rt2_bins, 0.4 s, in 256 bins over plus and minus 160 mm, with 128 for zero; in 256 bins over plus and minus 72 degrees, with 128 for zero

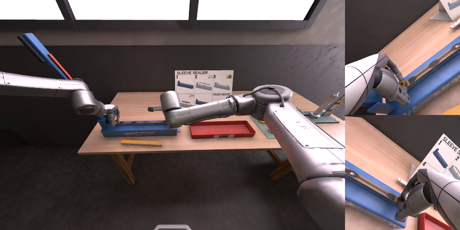R 635 23 91, 1 0 -100, 100 -3 1, 6, tips 17 34 122, 19 65 123, 7 47 80, -11 43 71. L 625 326 89, 0 -1 -100, -100 4 0, 4, tips 17 -36 122, 19 -66 124, 7 -47 78, -11 -44 69. Base. Head 0 40. Camera 142 3 552, 76 0 -65, 0 -100 0

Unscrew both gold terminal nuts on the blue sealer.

0 128 128 128 127 129 196 255 129 134 126 129 123 125 128 128 126 128 127 125 128 127 128 128 128 196 255 128 127 128 129 129 128 128 128 125 128 128 126 128 128 128 128 128
